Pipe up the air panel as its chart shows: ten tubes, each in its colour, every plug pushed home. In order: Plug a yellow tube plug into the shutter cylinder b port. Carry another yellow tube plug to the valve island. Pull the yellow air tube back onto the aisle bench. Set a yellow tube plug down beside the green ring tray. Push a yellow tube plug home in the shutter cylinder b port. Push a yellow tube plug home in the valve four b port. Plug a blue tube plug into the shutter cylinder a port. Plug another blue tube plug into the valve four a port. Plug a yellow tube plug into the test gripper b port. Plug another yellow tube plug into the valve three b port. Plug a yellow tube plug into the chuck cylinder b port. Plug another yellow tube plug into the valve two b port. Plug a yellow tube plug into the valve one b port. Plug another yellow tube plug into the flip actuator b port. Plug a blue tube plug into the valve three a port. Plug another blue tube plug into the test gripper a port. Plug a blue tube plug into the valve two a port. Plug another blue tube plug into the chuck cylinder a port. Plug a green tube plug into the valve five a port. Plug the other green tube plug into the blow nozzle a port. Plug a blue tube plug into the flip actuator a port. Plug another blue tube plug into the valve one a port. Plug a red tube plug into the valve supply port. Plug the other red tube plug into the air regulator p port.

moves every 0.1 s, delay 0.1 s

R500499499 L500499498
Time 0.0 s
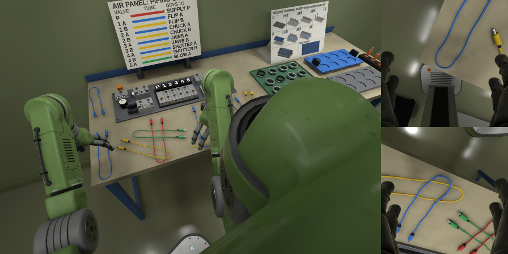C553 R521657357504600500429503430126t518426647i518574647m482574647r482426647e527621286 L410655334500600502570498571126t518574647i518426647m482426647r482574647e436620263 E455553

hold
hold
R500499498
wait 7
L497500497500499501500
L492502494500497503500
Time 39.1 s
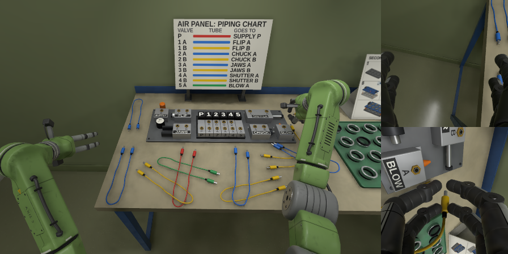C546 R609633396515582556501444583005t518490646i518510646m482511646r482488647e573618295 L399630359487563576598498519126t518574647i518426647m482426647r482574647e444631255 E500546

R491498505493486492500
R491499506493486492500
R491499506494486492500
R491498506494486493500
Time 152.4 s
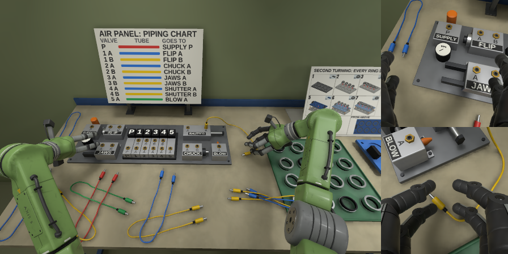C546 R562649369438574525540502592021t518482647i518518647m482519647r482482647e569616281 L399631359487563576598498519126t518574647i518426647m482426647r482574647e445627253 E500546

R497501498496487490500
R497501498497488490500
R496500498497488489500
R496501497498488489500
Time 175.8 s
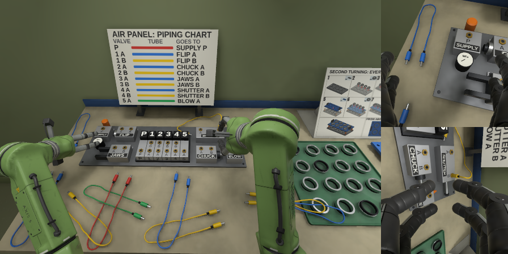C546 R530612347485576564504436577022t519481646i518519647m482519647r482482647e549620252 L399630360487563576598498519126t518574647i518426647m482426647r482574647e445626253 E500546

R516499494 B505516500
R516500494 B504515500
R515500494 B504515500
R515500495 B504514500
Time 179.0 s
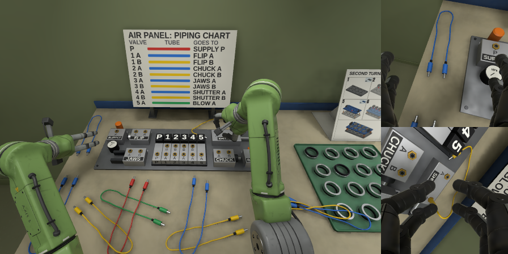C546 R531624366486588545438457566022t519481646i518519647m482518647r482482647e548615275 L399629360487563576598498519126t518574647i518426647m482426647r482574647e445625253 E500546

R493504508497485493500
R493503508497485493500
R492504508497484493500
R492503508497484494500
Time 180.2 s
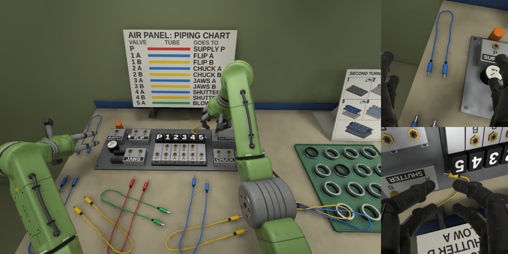C546 R523630376489597523402486511022t519481646i518519647m482519647r482482647e543606293 L399629359487563576598498519126t518574647i518426647m482426647r482574647e445625253 E500546

R495502504497484495500
R495502504497484495500
R495501504497484496500
R495501504497483496500
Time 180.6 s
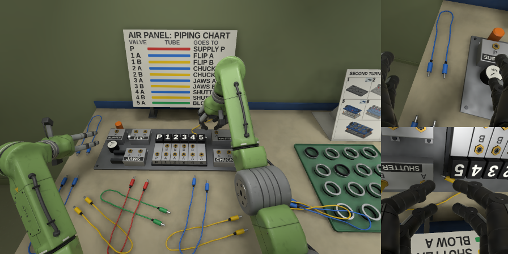C546 R520631377491598516401493488022t519481646i518519647m482518647r482482647e541602298 L399629359487563576598498519126t518574647i518426647m482426647r482574647e445625253 E500546

R496502504498483496500
R496501503498484496500
R497501503497484496500
R497500502497484496500
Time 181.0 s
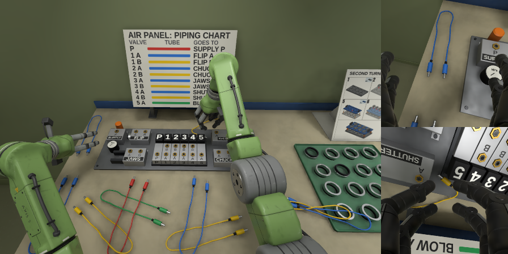C546 R519632379494599510406498465022t519481646i518519647m482518647r482482647e539599303 L399629359487563576598498519126t518574647i518426647m482426647r482574647e445625253 E500546

R497501502497483495500e494488509
R497501502497484495500
R498500501497484496500
R499501500497484496500
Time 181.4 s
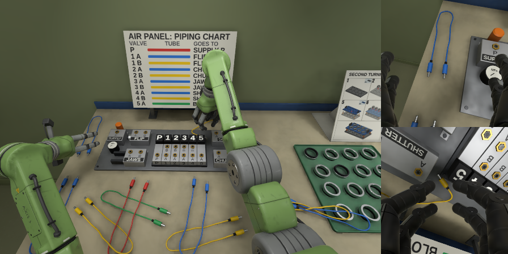C546 R517634380499600504417502444022t519481646i518519647m482518647r482482647e536595307 L399630359487563576598498519126t518574647i518426647m482426647r482574647e446626252 E500546

R499500501497484496500
R499500500497485496500
R499499500498486497500
R500499499498489497500
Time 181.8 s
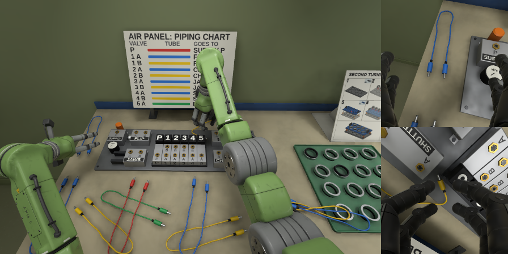C546 R517634381505600499433503426022t519481646i518519647m482518647r482482647e534592310 L399630359487563576598498519126t518574647i518426647m482426647r482574647e446626252 E500546

R501499499499492498500
R501499498
Re499492500
R501499498500500500500
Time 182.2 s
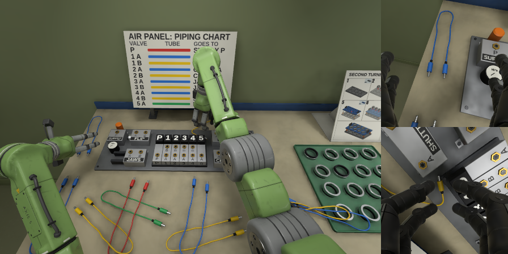C546 R517634381508600498443503418022t519481646i518519647m482519647r482482647e533592311 L399630359487563576598498519126t518574647i518426647m482426647r482574647e446626252 E500546

R501499499e500493500 Le499501501
hold
hold
hold
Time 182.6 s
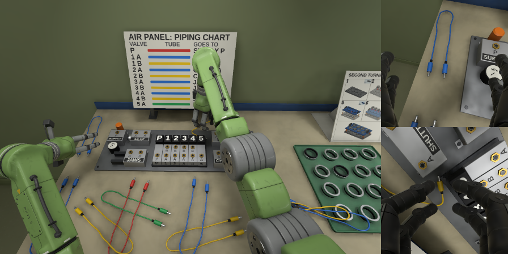C546 R517634381508600498443503418022t519481646i518519647m482518647r482482647e533590311 L399631359487563576598498519126t518574647i518426647m482426647r482574647e446626253 E500546

hold
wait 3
R502499498
hold
hold
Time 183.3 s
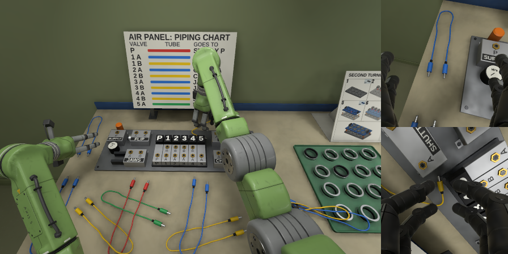C546 R517634381508600498443503418022t519481646i518519647m482518647r482482647e533590311 L399631359487563576598498519126t518574647i518426647m482426647r482574647e446626253 E500546

hold
R501499498501503501500t500496500i500504500m500504500r500495500
R501498497502507502500
R502496496503511504500m500504500
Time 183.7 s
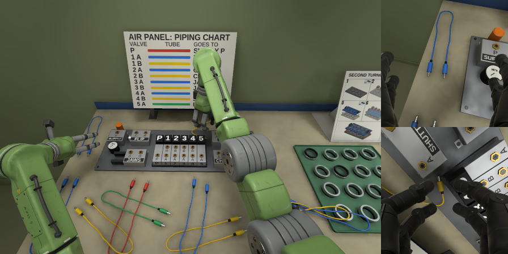C546 R517634381507600499440503420025t519479646i518520647m482520647r482480647e534590311 L399631359487563576598498519126t518574647i518426647m482426647r482574647e446626252 E500546

R502496496503514505500
R502496496504515505500
R503496496504516505500
R503496496504517505500
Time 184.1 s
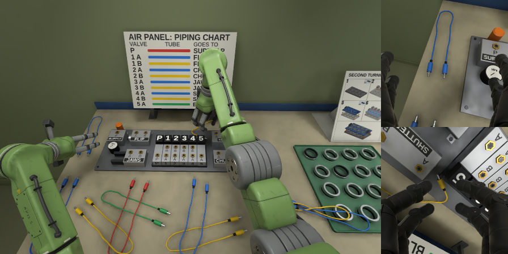C546 R517633380501600503425503434030t519477646i518523647m482523647r482477647e536592307 L399631359487563576598498519126t518574647i518426647m482426647r482574647e446626253 E500546

R503496496504517505500
R503496496505517504500
R503496495505517504500
R503496495504517504500
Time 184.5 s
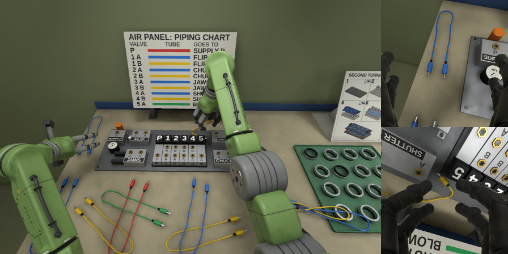C546 R518632379496599511411501454030t519477646i518523647m482523647r482477647e538595302 L399631359487563576598498519126t518574647i518426647m482426647r482574647e445626253 E500546

R503496496504517505500
R503497497504517505500
R503497496504517504500
R503496496504517504500
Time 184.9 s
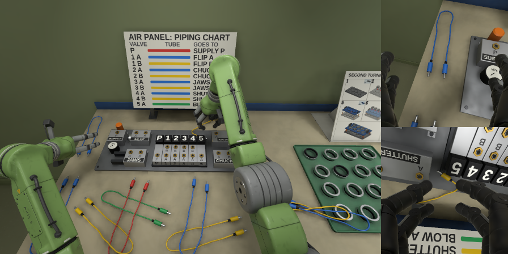C546 R518630378493598518403497478030t519477646i518523647m482523647r482477647e540598297 L399631359487563576598498519126t518574647i518426647m482426647r482574647e445626253 E500546

R503496497505516504500
R504496497505517505500
R504497497504517505500
R504497497504517505500
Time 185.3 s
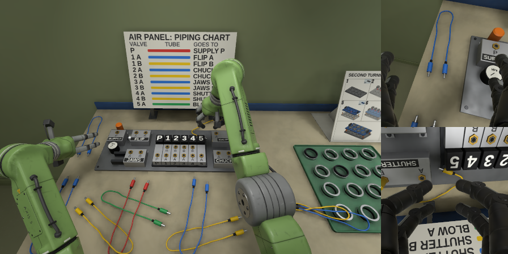C546 R520629378492596527400491502030t519477646i518523647m482523647r482477647e541602292 L399631359487563576598498519126t518574647i518426647m482426647r482574647e446626253 E500546

R504497498504516505500
R504496498504516505500
R505496498504517506500e501509494
R505497498503517506500
